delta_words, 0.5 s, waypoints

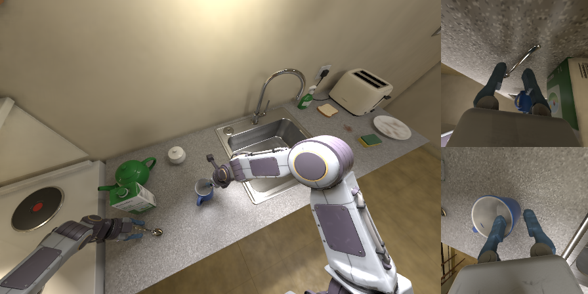R -37 620 233, -41 90 16, 60 14 79, 30. L -332 688 51, 50 87 4, -9 1 100, 27. Base. Camera 1628, 0 83 55, 100 0 0

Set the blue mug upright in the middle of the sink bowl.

R left 10 down 21 away 3 tipaway 0 L right 9 down 16 away 2 tipaway 1 cw 1 B500500500
